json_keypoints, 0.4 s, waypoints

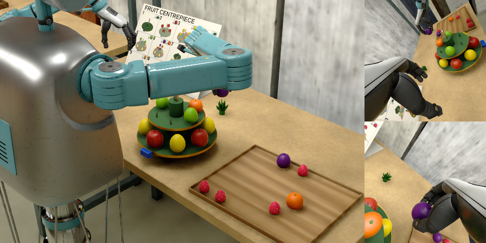R 544 -163 1077, 0 0 -100, 98 -17 0, 37, tips 15 20 124, 21 71 125, 4 72 125. L 459 237 1143, 0 0 -100, -53 85 0, 70, tips 15 -4 125, 21 -89 125, 4 -90 126. Base. Camera -697 -1176 1897, 62 60 -51, 69 -73 -2
{"right": {"points": [543.9, -162.4, 1197.2, 515.9, -157.7, 1077.2, 571.6, -167.5, 1077.2], "thumb": [15.0, 20.0, 124.1], "index": [21.4, 71.4, 125.3], "middle": [3.7, 71.8, 125.1]}, "left": {"points": [458.7, 237.5, 1262.6, 435.2, 275.5, 1142.3, 482.9, 198.6, 1142.8], "thumb": [14.9, -3.7, 124.5], "index": [21.1, -88.8, 125.3], "middle": [4.2, -89.6, 125.7]}, "base": [0.0, 0.0, 0.000]}

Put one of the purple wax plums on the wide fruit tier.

{"right": {"points": [532.4, -77.0, 1199.6, 512.1, -73.5, 1079.5, 553.5, -79.4, 1079.6], "thumb": [15.7, 39.8, 119.2], "index": [20.2, 58.5, 122.3], "middle": [4.2, 64.2, 123.0]}, "left": {"points": [459.0, 237.9, 1262.4, 435.5, 275.7, 1142.1, 483.1, 198.9, 1142.6], "thumb": [15.0, -4.0, 124.5], "index": [21.1, -88.4, 125.3], "middle": [4.3, -89.2, 125.6]}, "base": [0.0, 0.1, 0.000]}
